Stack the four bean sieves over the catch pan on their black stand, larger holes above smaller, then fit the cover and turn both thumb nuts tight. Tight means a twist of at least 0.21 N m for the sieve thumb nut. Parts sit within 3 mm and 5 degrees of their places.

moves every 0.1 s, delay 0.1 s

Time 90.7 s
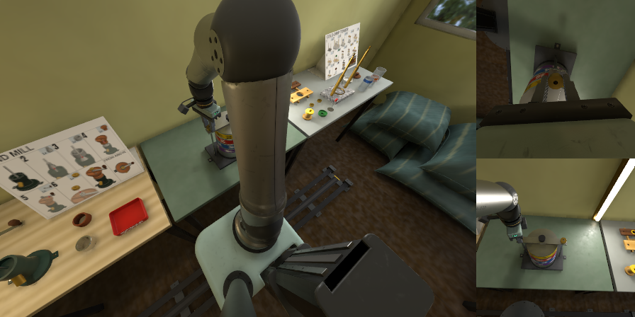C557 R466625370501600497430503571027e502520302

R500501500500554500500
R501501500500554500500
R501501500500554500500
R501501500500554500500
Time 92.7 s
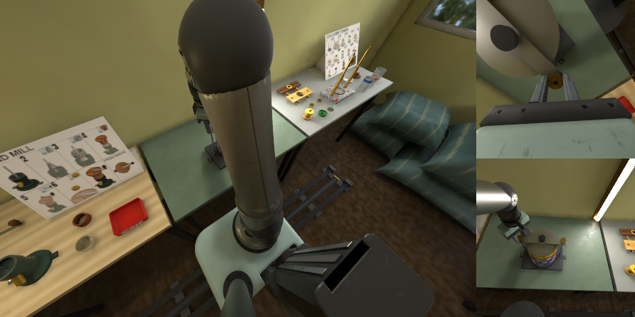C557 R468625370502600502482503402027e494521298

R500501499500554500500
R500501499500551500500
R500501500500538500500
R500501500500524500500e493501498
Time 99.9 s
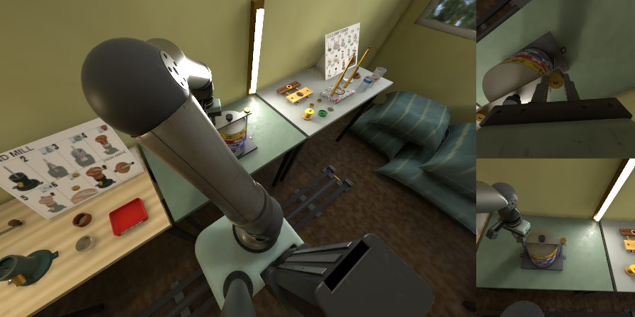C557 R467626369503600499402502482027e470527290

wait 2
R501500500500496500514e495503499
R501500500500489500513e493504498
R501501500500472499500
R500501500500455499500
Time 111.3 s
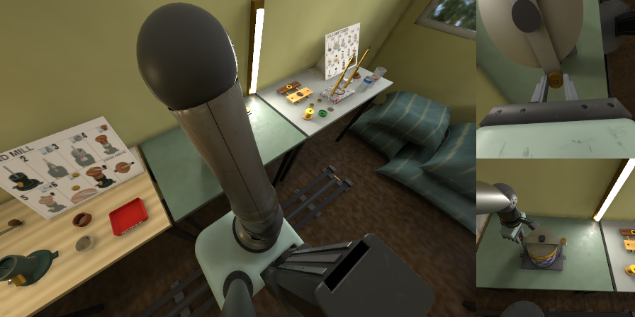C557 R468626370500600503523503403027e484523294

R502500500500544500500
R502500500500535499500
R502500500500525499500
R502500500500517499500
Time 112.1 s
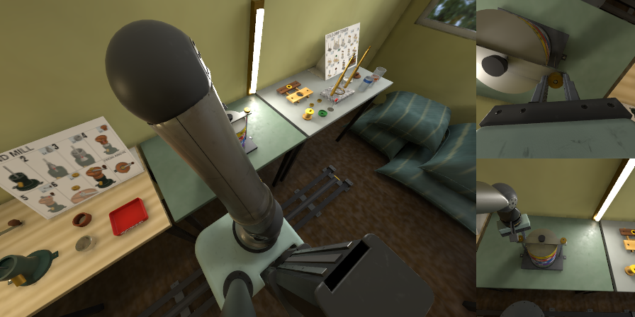C557 R468626370502600502447503415027e477525292

hold
hold
hold
R501498500
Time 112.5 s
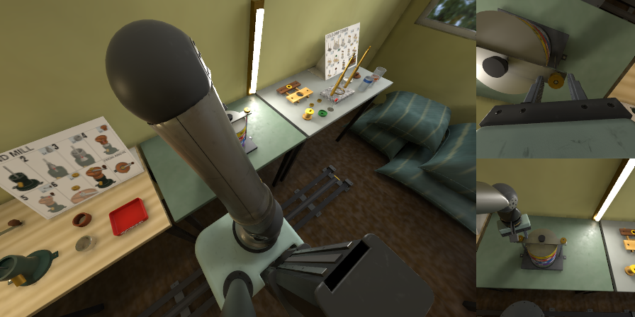C557 R468626370502600502446503416044e477525292

R501491501
R501483502500497500500
R506482505500483500500
R513485507500468500500
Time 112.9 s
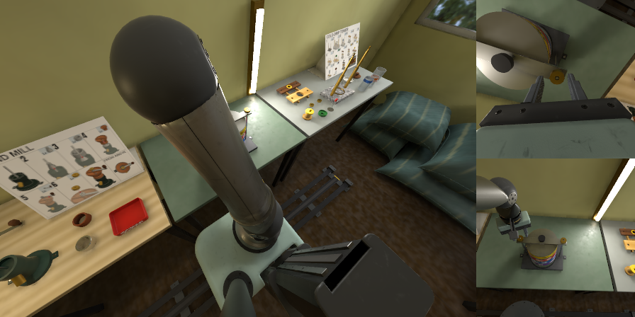C557 R469621370502600502451503413044e479524291

R517490510500460500500
R518493512500457500500
R517495513500456500500
R518496513500455500500
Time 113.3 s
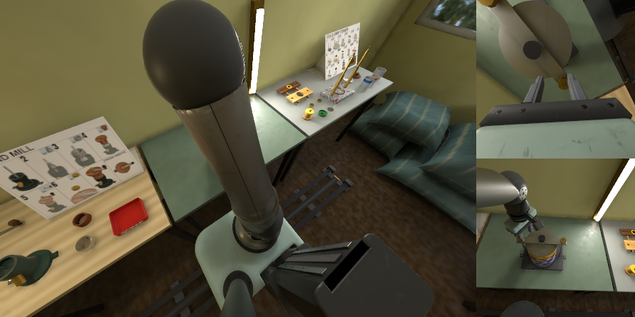C557 R476617375500600503509503400044e487522294

R518497512500455500500
R518497512500456500500
R518497513500456500500
R518497513500456500500
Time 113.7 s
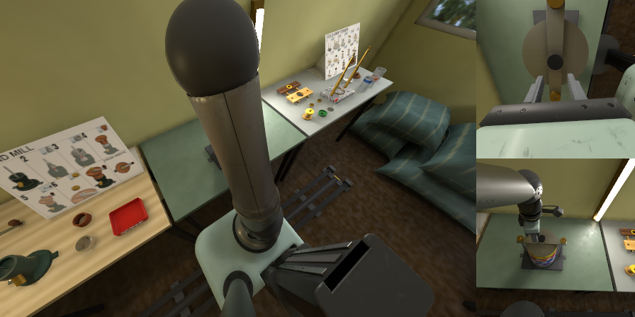C557 R484615382498600503570503429044e491522298

R519498512500456500500
R519498512500455500500e502502510
R519499513500455499500
R518499513500456500500
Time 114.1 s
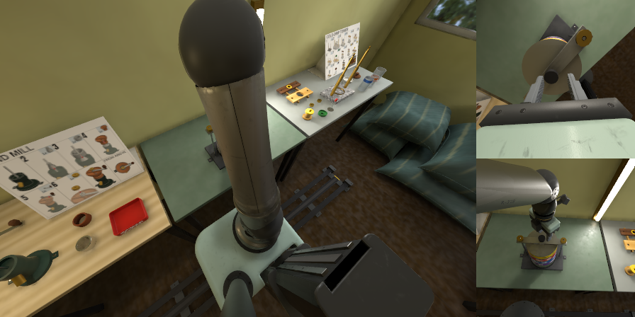C557 R493614389497600501600503497044e493523304

R520499513500456500500
R519499513501456500500
R517502513500456500500
R518504513500455500500
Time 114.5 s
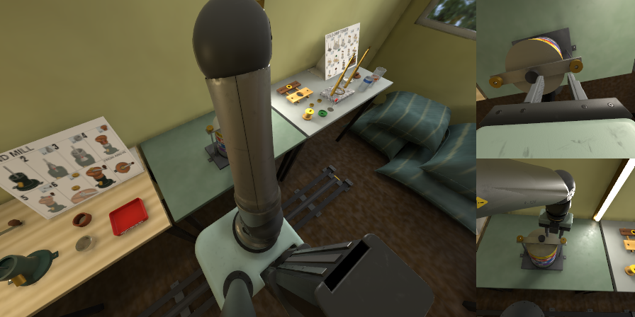C557 R501614395497600499580503560044e496524310

R518507512500455500500
R517510510501457500500
R512517509501466500500
R507522506500476500500
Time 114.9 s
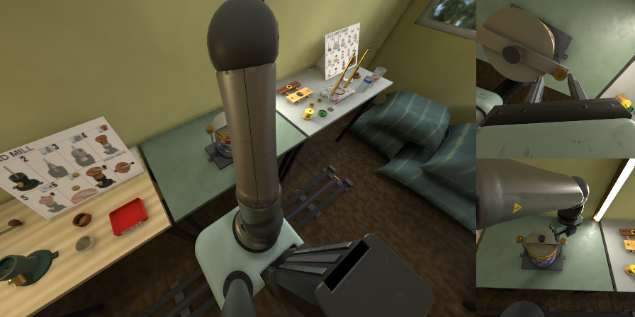C557 R506618399498600498535503593044e499525314

R503520503500487500500
R501515501
R500508500
hold
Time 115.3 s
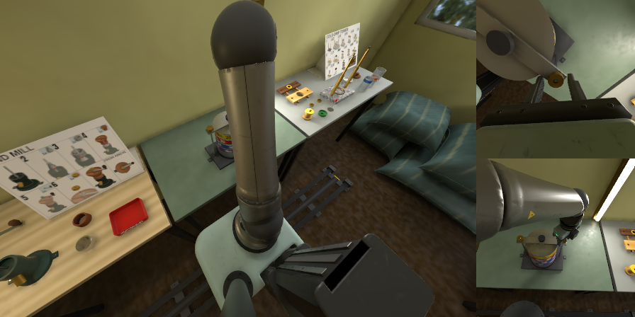C557 R508626400498600497520503598044e500528319

hold
hold
R499499500
R499499500500500500460
R499500500500500500460
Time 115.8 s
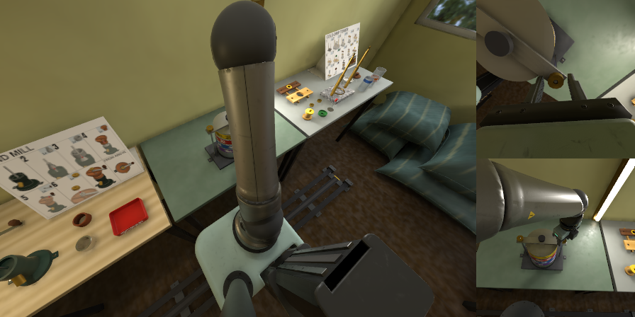C557 R507626400498600498520503598044e499527319

R500500500500500500460
hold
hold
R500500499500500500473
R500500499500504500500
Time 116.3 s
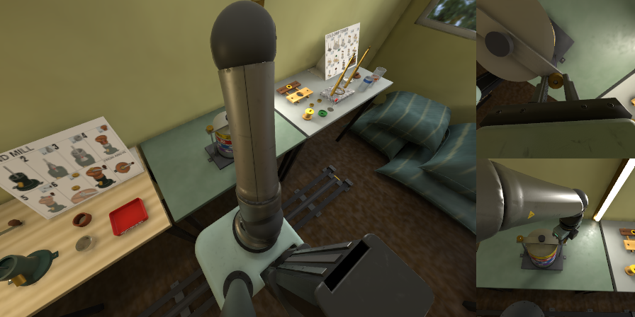C557 R507626400498600498520503598027e499527319

R500500499500521500500
R500500499500540500500e488503500
R500500499500550500500
R500500499499552500500
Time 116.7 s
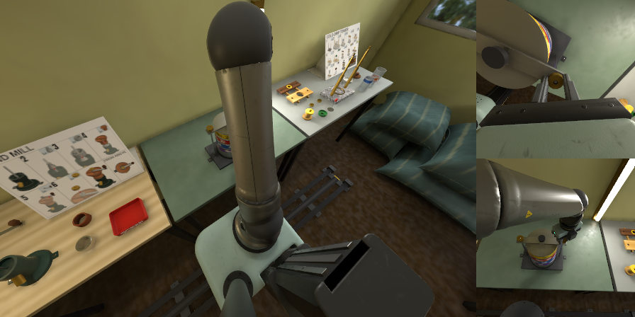C557 R508626400498600498549503587027e497528319

R500500499499552500500
R500500499499552500500
R500500499499551500500
R500500499500551500500
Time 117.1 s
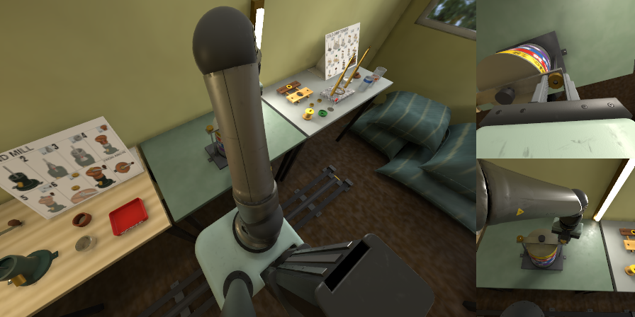C557 R509626400497600500598503519027e491529319

R500500499500552500500e482506502
R500500499500552500500
R500500499500552500500
R500500499500552500500
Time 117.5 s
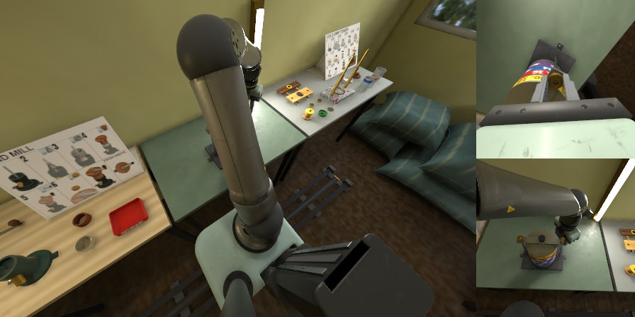C557 R509626399498600503584503445027e483532319

R500500499500552500500
R500500499500551500500e479511504
R500500499500551501500
R500500500500551500500
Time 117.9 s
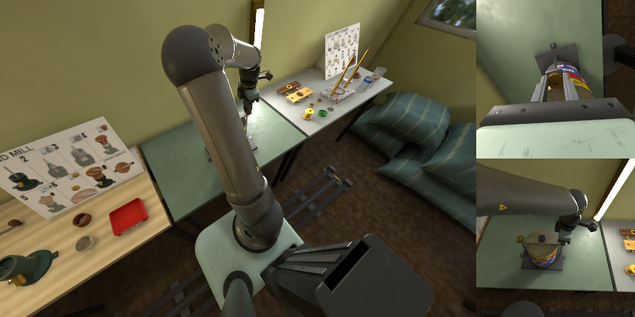C557 R510626398500600503522503403027e475536321

R500500499500544500500
R499500499500535500500
R500500499500526500500
R500500499500517500500e491508503
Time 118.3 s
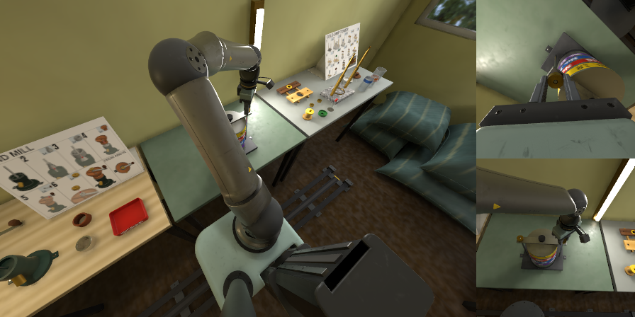C557 R509626398502600503464503407029e470540322

R500500499499509500500
hold
R499501499500500500500
hold
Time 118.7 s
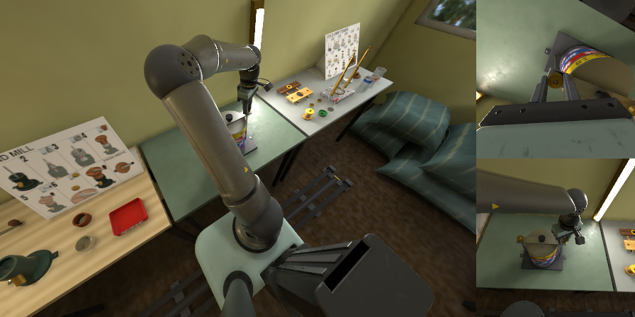C557 R509626398502600502453503412028e468541322

hold
R499500499500511500500
R499500499500522500500
R499500499500525501500
R500500499500525501500
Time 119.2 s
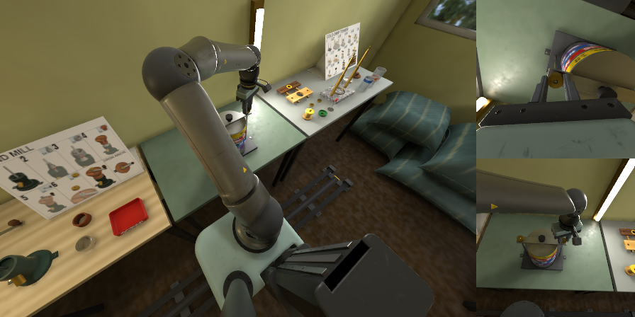C557 R509626398503600502439503421028e466543322

R500500499500527500500
R499500500500494500500
R499500500
hold
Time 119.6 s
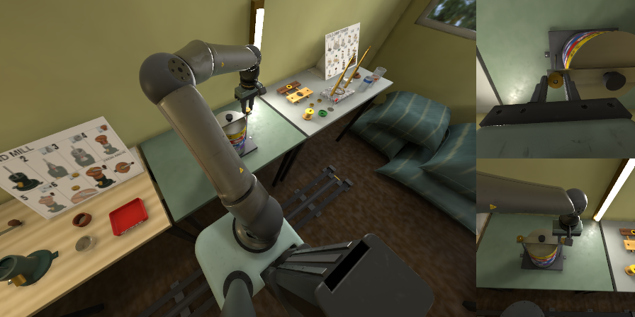C557 R509626398503600502425503434029e465544323

hold
hold
R500500500500499500519
hold
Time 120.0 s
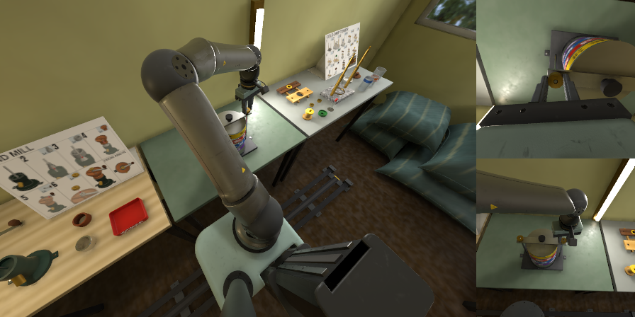C557 R509626398502600502429503429028e465543323

R500500500500500500500
hold
R500497500
R500486500
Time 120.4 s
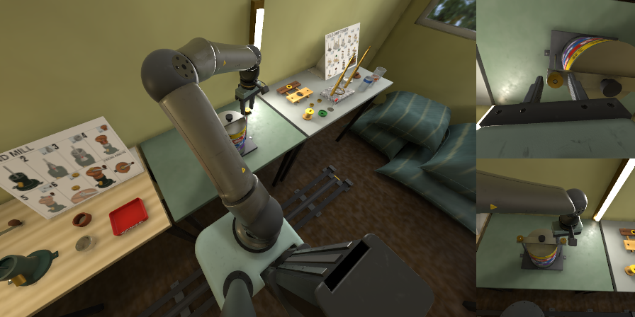C557 R508625398502600502430503429046e466543323

R501475497499500500524
R502464489
R502461479e504482474
R502467469e503481466
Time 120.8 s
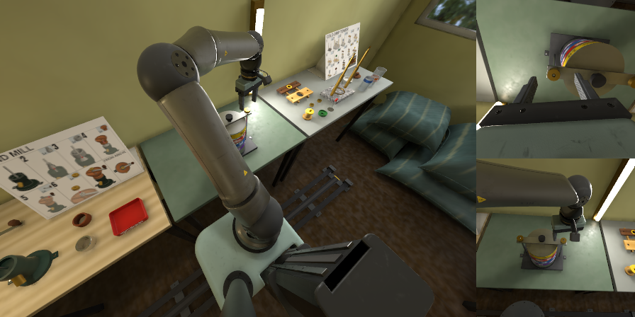C557 R509613394502600502430503429070e467539318

R502477466e504482465
R502487472e504487472
R501494481e502493483
R500499492
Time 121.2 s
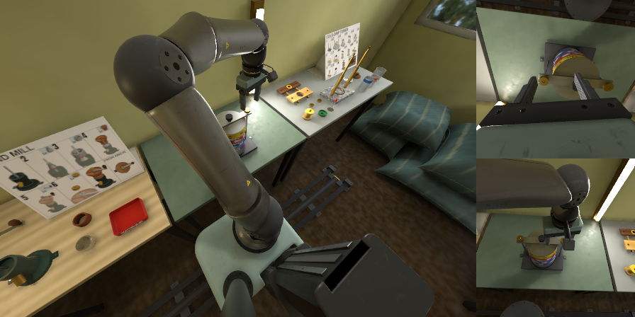C557 R510604382502600502430503429070e469532304

hold
hold
hold
R500500499
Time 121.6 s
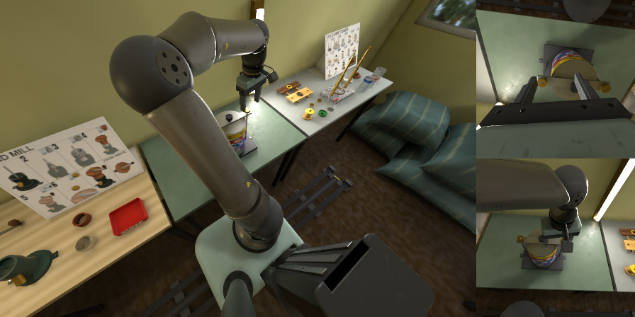C557 R510604381502600501430503429070e469531303

hold
hold
hold
hold
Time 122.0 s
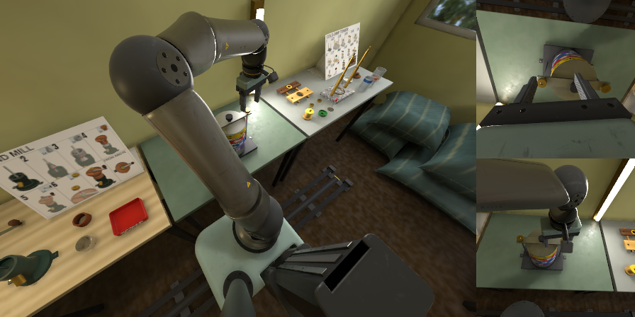C557 R510604380502600501430503429070e469531302

hold
hold
hold
hold
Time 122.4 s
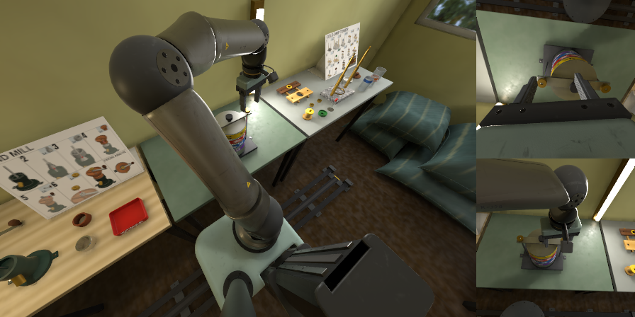C557 R510604380502600501430503429070e469531302

done
